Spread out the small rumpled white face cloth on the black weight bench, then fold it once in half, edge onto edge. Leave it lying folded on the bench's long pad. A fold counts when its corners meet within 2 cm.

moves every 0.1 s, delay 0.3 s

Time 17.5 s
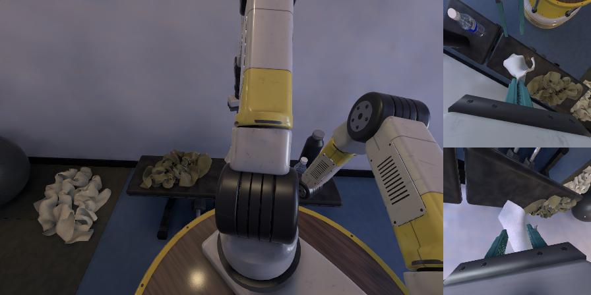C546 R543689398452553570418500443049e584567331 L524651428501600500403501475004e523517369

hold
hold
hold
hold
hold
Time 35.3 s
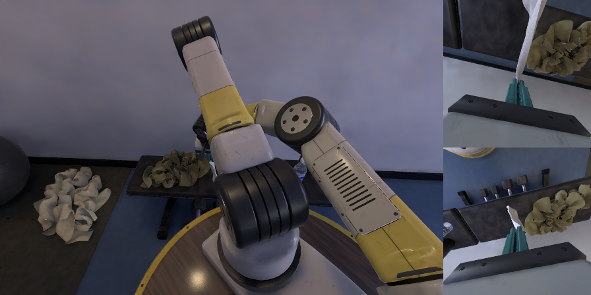C546 R491678403502596527400500506003e546571330 L494679456502598521400501506004e488548381

R518520498 L518519498
R524523498 L525523498
R527521497 L528521498
R533521496 L533521497
R537521497 L536520497501500500500
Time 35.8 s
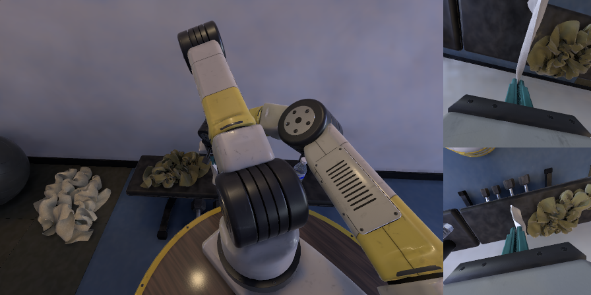C546 R496684403501596527400500506003e549573331 L499684456502598520400501506004e491551383

R538521497 L538521497
R537523496 L538522497
R536527496 L536526497
R535530497e515517500 L535530497
R534533497 L533533497
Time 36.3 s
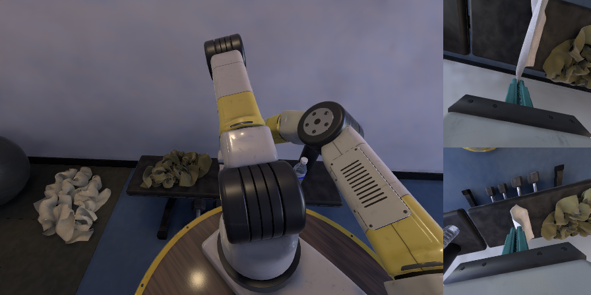C546 R515696402501596528400500506003e561576332 L518697455502598521400501506004e505558388

R532534497 L532534498
R530533498 L531533498
R529532498 L529531498
R527528497 L527527497
R526525497 L526524497
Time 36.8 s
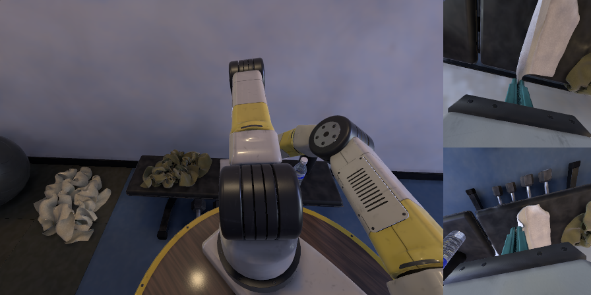C546 R534715400501596527400500506003e570585332 L537715454502598520400501506004e521574390

R525523498 L525523498
R524522498 L523522498
R518518498 L519518498
R512515498 L512514498
R506512498 L506512499
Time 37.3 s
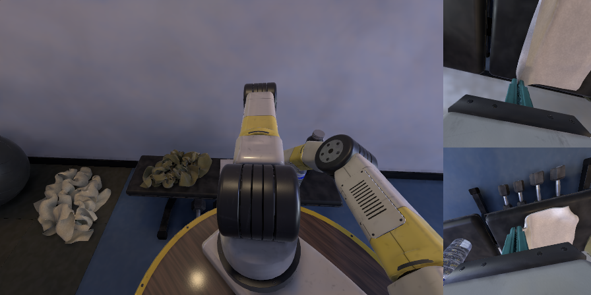C546 R548730400502596527400500506003e577598330 L552730453502598520400501506004e532591389

R502511498 L503510499
R501506499 L500506499
L500501499
hold
hold
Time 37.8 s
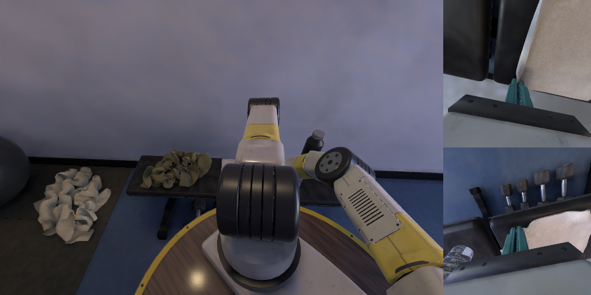C546 R553738399502596527400500506003e579607328 L556738453502598521400501506004e536602386

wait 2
R502488499498500500500 L502487499
R504476498496500500500 L504476499
R506468497495500500500 L506467499e500470506
R507465497494500500500 L507464498e500467505
R509460497493500500500 L508459499e503463503
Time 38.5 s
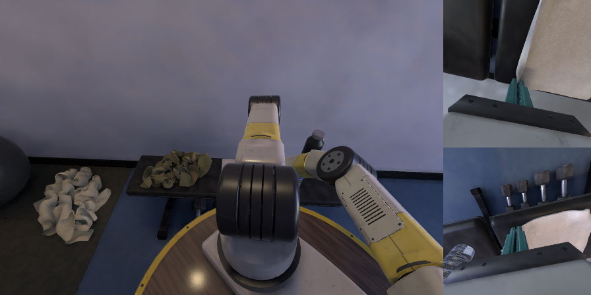C546 R554735399502597526400500506003e580606328 L557735452502598521400501506004e537601386

R509456496492500501500 L509456498e505462501
R510455497492500501500 L510454498
R510456497493500500500 L510454499
R510456497494500500500 L510454499
R510456497495501500500e510474498 L510455498
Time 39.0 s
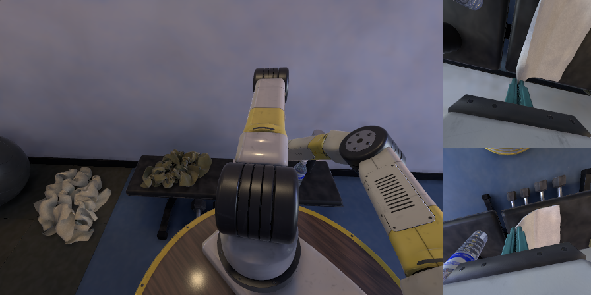C546 R558714398501599514400500506003e589591329 L561714452502598521400501506004e538579388

R510458498496501500500e509475498 L510458498
R509462498496500500500e508480497 L509462498
R508468498496500500500 L507467498
R506472498497500500500 L506472499
R505478498498500500500 L505478499
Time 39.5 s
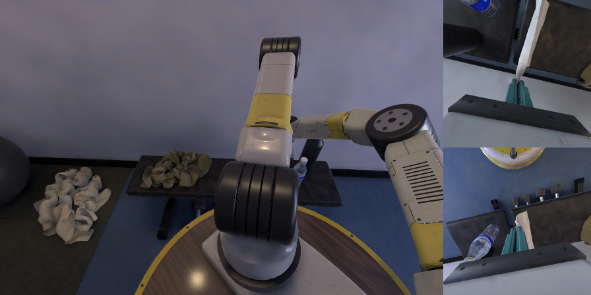C546 R563691397500600505400500506003e596575328 L567690452502598521400501506004e540558385

R504484498 L504484499
R502491499 L503491499
L501496499
R500499499
hold
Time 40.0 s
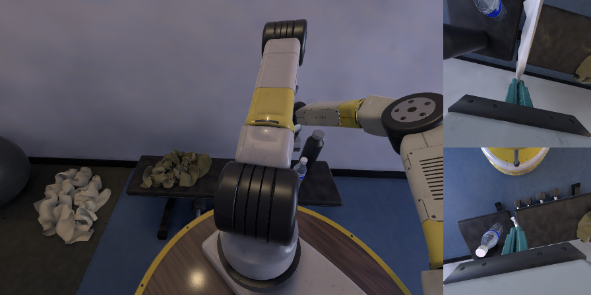C546 R566679397500600501400500506003e600568327 L570678452502598521400501506004e540548383

hold
hold
hold
hold
hold
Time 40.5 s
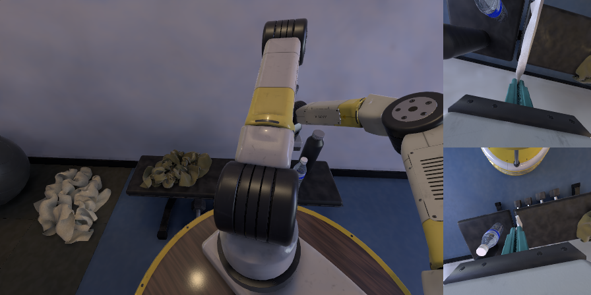C546 R566678397500600500400500506003e600568327 L570678452502598521400501506004e541548382

hold
hold
hold
hold
hold
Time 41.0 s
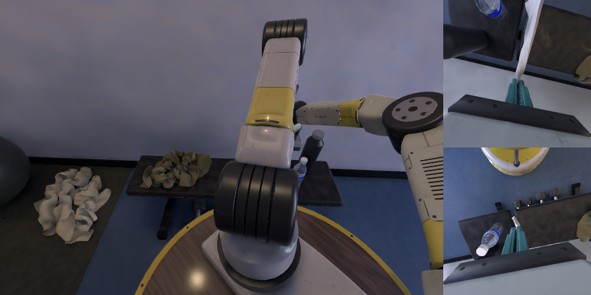C546 R566678397500600500400500506003e600568327 L570678452502598521400501506004e541548382

hold
hold
hold
hold
hold
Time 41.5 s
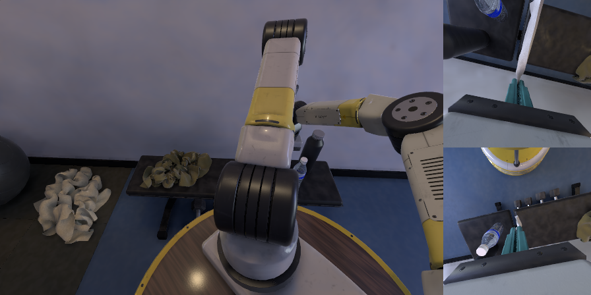C546 R566678397500600500400500506003e600568327 L570678452502598521400501506004e541548382

hold
hold
hold
hold
hold
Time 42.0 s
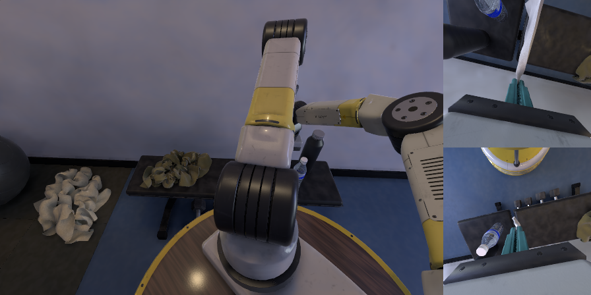C546 R566678397500600500400500506003e600568327 L570678452502598521400501506004e541548382

hold
hold
hold
hold
hold
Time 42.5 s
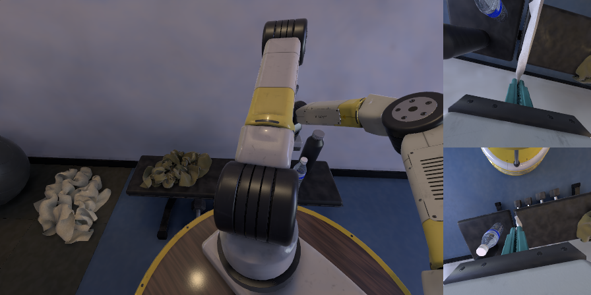C546 R566678397500600500400500506003e600568327 L570678452502598521400501506004e541548382

hold
hold
hold
R490508499 L490508499
R480518500 L480517500
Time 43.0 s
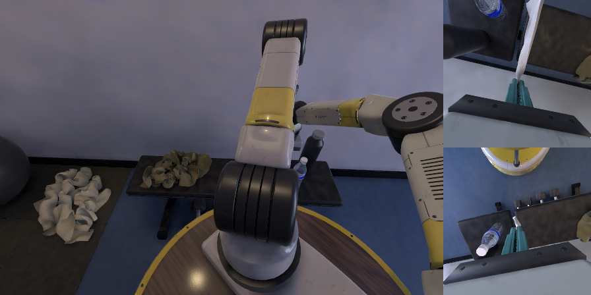C546 R566678397500600500400500506003e600568327 L570678452502598521400501506004e540548382

R474522501501500500500 L474521500
R473521501502501501500 L472521500
R469520501505501502500 L469521501
R465520502508501503500 L465522501
R463522502509501504500 L464523500
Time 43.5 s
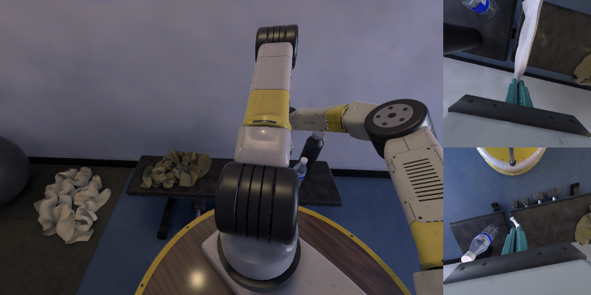C546 R558686397500600501400500506003e594573329 L561686452502598521400501506004e537551384

R464524502509501504500 L465524501
R466527502510501504500e480514503 L466527501
R466530503510501505500e477516503 L466531501
R468533502510501505500 L468534501
R470535502511501504500 L470535501
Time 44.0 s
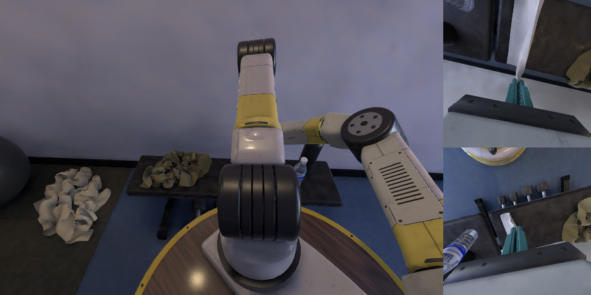C546 R539699399494599515401493507003e585579331 L542699453502598521400501506004e526560388

R471534502510501504500 L471534500
R472531502509501504500 L472532500
R474528502507501503500 L474528501
R475525502506500502500 L476525501
R476523501505500502500 L476523501
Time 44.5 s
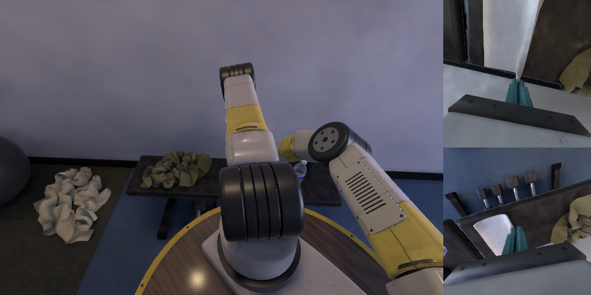C546 R522718401487594532402484507003e571589332 L525719454502598520400501506004e514578391

R477521501505501502500 L476522500
R483518501 L481518500
R489514501502500501500 L488514500
R494512500502500501500 L495512500
R498511499e492516493 L498511499
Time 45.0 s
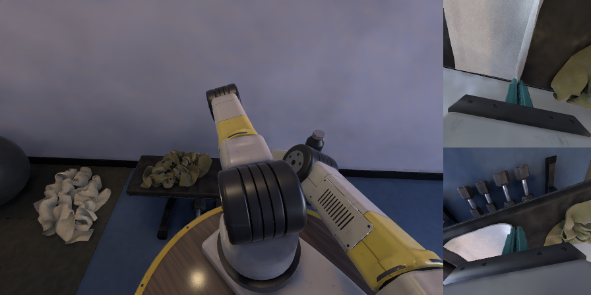C546 R508732402484590540402480506003e556603329 L512733455502598520400501506004e504594389

R500506499e495510496 L499506499
hold
hold
hold
hold
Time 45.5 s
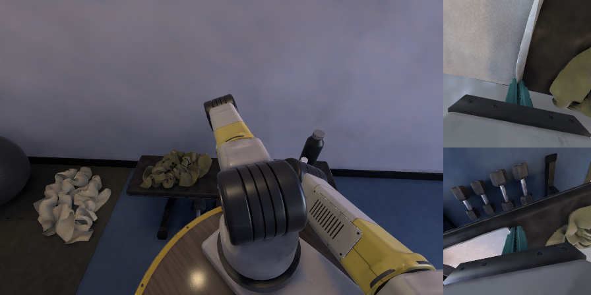C546 R506738403484589542402479506003e552612325 L510739455502598521400501506004e503602387

hold
R501498498
L501498499
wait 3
R500498498500500500540 L500499500500500500540
R500498498500500500540 L500499500500500500540
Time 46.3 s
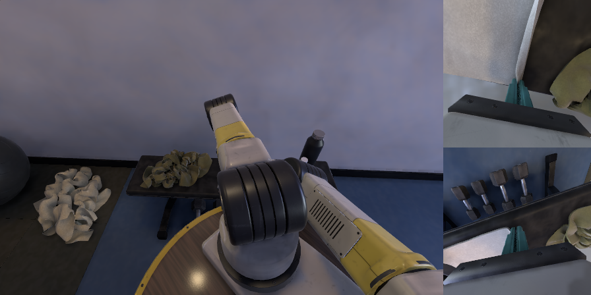C546 R506738403484589542402479506003e552612325 L510739455502598521400501506004e503602387

R500499498500500500540 L500498499500500500540
R500499498500500500540 L500498499500500500540
R500499498500500500540 L500499499501500500540
R500498499501500500540 L500499498501500500540
L500498499500500500534
hold
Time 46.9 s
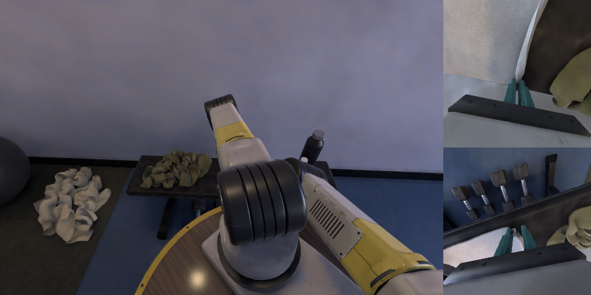C546 R506738403484590541402479506034e552612325 L510738456502598520400501506019e503603387

L500499499
hold
hold
hold
R504492498 L503492498
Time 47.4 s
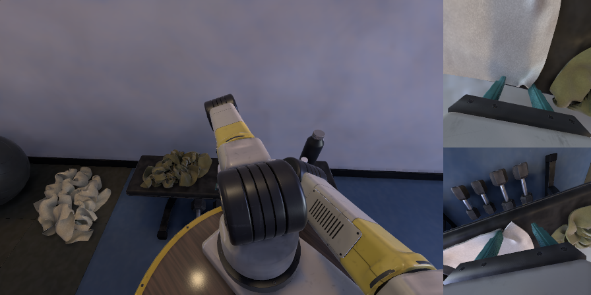C546 R506738403484589542402479506074e551612325 L510739456502598521400501506069e503602387

R509480498 L509479498
R520473498499500499497 L519472499
R532476495497499498500 L532476498500500501497
R542485494496499497493 L541485498500500502500
R546493494495500495500 L544492498500500503493
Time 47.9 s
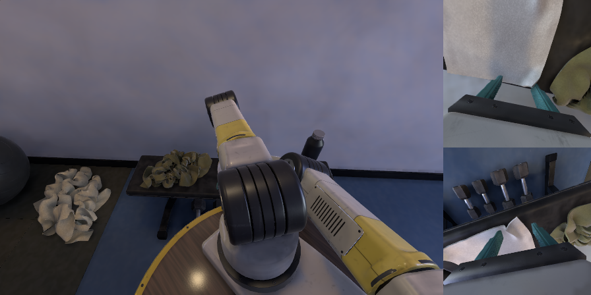C546 R508734403484589542402479506074e552606327 L512735455502598521400501506074e504597388

R546498494494499495494 L545497498500501503488
R547501494494499495500 L546500498500500503500e538509497
R547503495494500495500 L546503498500500503485
R544506496495500496500 L544505498
R538509496497499497500 L538508497501500501500
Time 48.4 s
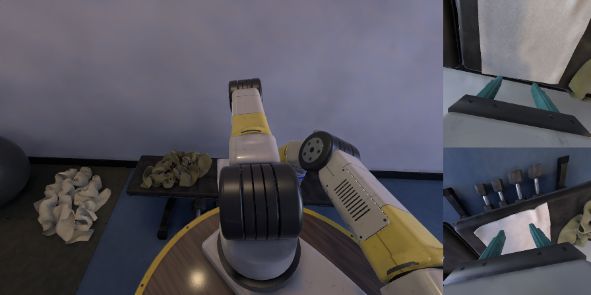C546 R530727401489593535401486506062e568595331 L533728455499598521400497506074e523589390

R528511497 L528510498
R517509498500500499497 L517508498
R507504498500501500497 L506503498500500500500
hold
L500499499
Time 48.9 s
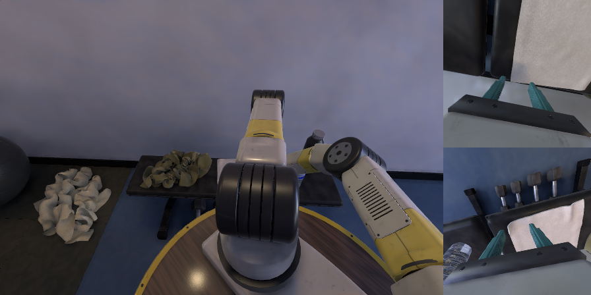C546 R551732399495596528400493506062e583600329 L554732454495598521400494506059e539597386

hold
hold
R500499499
hold
L500498499
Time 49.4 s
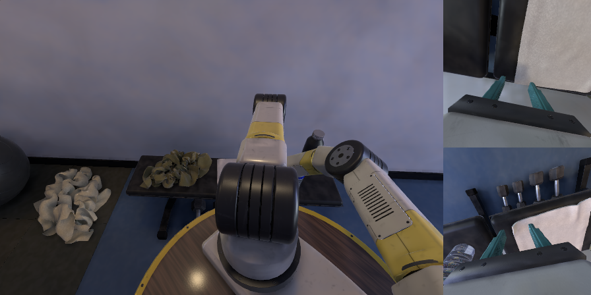C546 R553733399495596528400493506059e584601329 L556733454495598521400494506059e540599385

hold
hold
hold
R499499500 L499499499
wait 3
R502504500500500499492 L499503500500500499492
R504509501500500499485 L498508501500500499484
R504510501 L497511501
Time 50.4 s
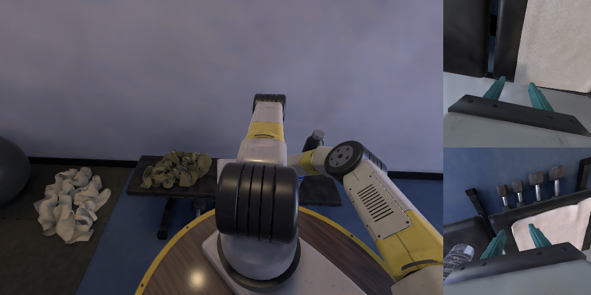C546 R553733399495596528400493506059e584602329 L556733454495598521400494506059e540599386

R504509501501500499500 L498509501
R502508500 L499507500
R500507499 L500506500
L500503499
R500501499 L499500498500500499500
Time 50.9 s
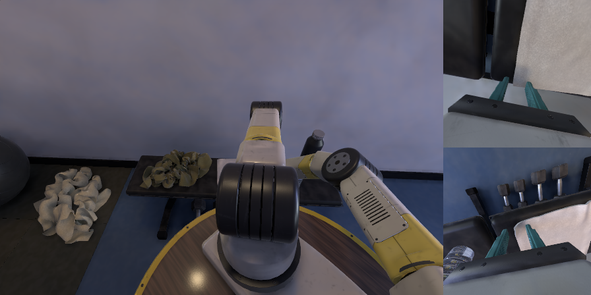C546 R555738400496596528400494506044e583607327 L555738455496598521400495506043e538606384

hold
hold
hold
hold
L500499499
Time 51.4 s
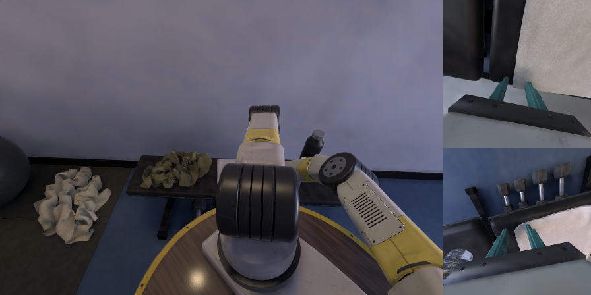C546 R555740401496596528400494506044e582610326 L555740455497598521400495506043e537609384

R500500499 L500500499
R500501499 L500501499
R500502499 L500501500
R500501500500500500460 L500500499501500500460
R500500499500500500460 L499500499500500500460
R500500498500500500460 L499499499500500500460
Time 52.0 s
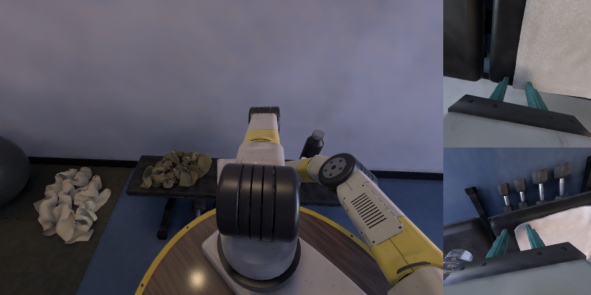C546 R555741401496596528400494506044e582611326 L555741455497598521400495506043e537610383

hold
R500500498500500500466
L501500498500500500490
R500502498 L501500498500500500495
L500501498
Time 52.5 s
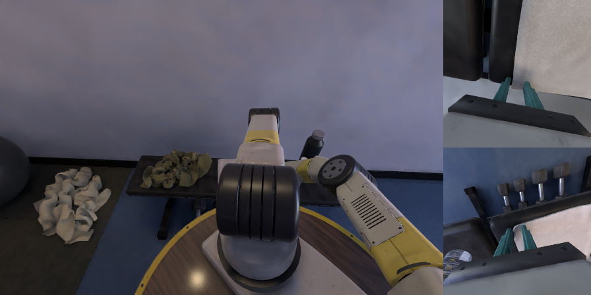C546 R555741401496596528400494506013e582612326 L555741455497598521400495506022e537610383

L500501499
L500501499
hold
hold
hold
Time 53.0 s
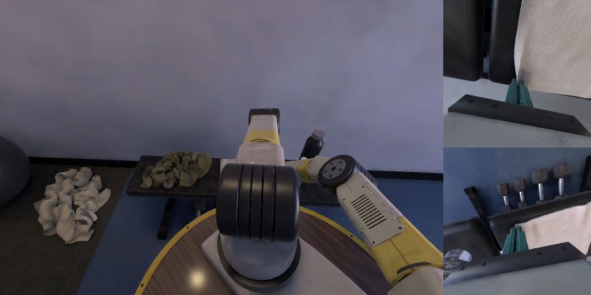C546 R555741402496596528400494506003e582612326 L555741456496598521400495506004e537611383

Re491500501
Re487497503
Re487498502
R499500498 L499499498
R496490498e495488504 L496489498500500498500
R491479497500499502500e498476507 L491477499500500496500
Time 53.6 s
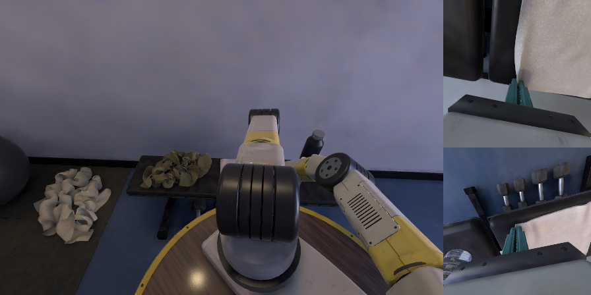C546 R555741402496596528400494506003e579610327 L555741456496598521400495506004e537611383

R485471498500499504500 L485470500501500496500
R480471498500500505500 L481470499500501497500
R474474497500500506500 L475474499
R470479497500500506500 L471478499
R467485498500500505500 L468485499
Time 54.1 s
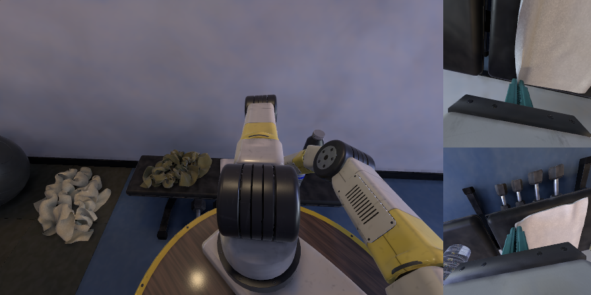C546 R551733401493596528401491506002e577599330 L551734455500598521400499506004e533598387

R465492498500500504500 L466492499
R465499497500500503500 L466500499
R466505497500500502500 L467506499
R467511497 L468511499
R469514498 L469514499
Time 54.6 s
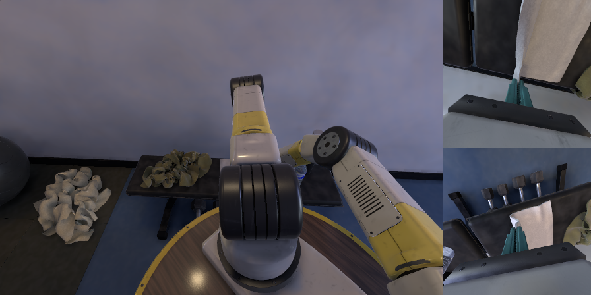C546 R535724401484595529402482506002e573592332 L535724455502598521400500507004e521586390

R469516497e475527493 L471516499
R471517497e475529491 L472517499
R475515498e479527490 L475514500
R481511498e484523491 L480510500
R489505498e491514494 L490505499
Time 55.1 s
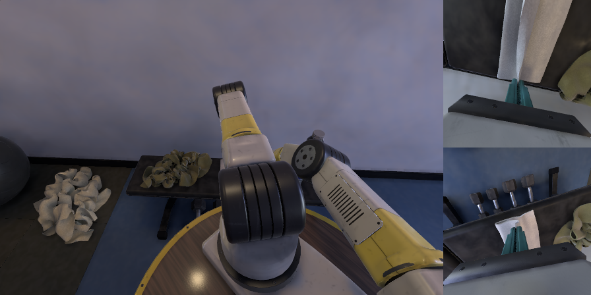C546 R517730400483594528402480506002e561602330 L518731455502598520400500507004e508593389

Re498506498 L497500499501500500500
R500499498
hold
hold
R500498498500499500540 L501499499500500500540
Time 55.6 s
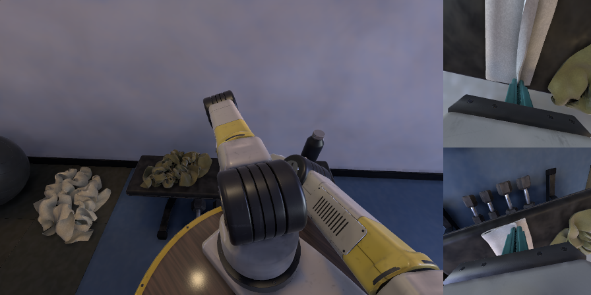C546 R508736400483594529402480506002e554610326 L509737455502598521400500507004e502599387

R500498498500500500540
R500499499500500501540
R500499498500500500537
R501498499500500500500 L500499499
hold
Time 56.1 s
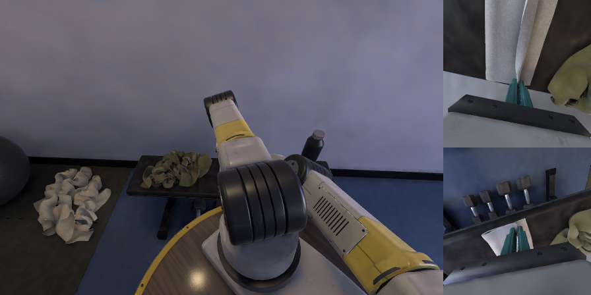C546 R508736400483594529402480506017e554610326 L509737455501598521400500507004e502599387

hold
hold
R499495499500500500511 L500494499500500500511
R499482499 L500482499
R500469499500500500505 L500469499500500500516
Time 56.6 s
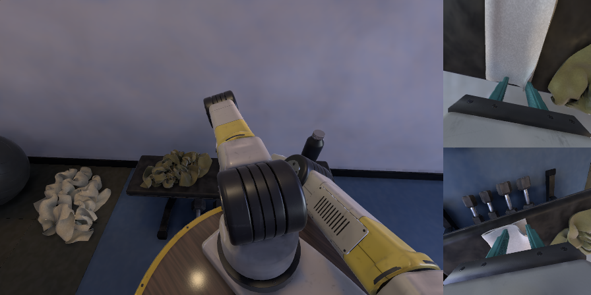C546 R508735400482594528402480505043e554611326 L509737455502598521400500507044e502600387

R501458498e504454511 L500458499
R500453498 L500453499
R499453499 L500453499500500500500
R500457499 L500457499
R500466499 L500466499
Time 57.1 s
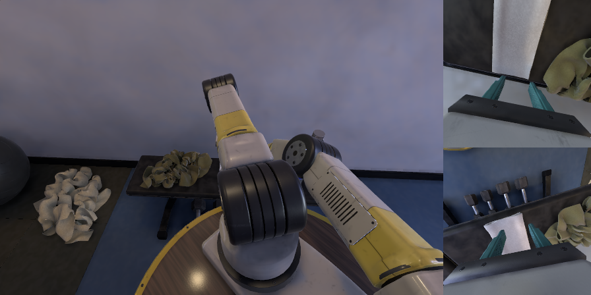C546 R508721400482594529402480505059e556596330 L509722455502598521400500506060e502586389

R500477498 L500476499
R500489498 L500488498
R500496499
hold
hold
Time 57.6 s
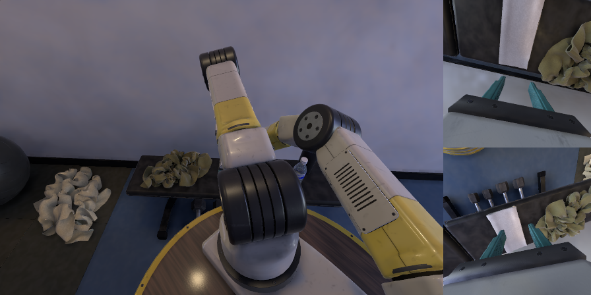C546 R508703400482594528402480505059e559576332 L509704455501598521400500506060e501567389

hold
hold
hold
hold
hold
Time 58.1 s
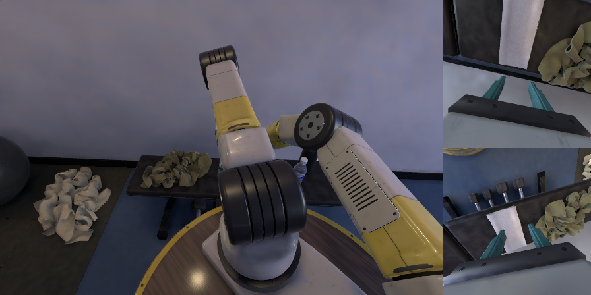C546 R508703400482594528402480505059e559576332 L509704455502598521400500506060e501566389

hold
hold
hold
hold
hold
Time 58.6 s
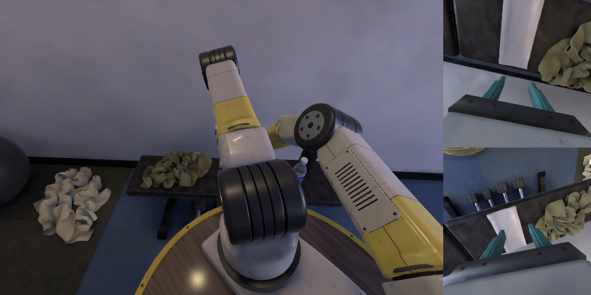C546 R508703400482594528402480505059e559576332 L509704455502598521400500506060e501566389

done
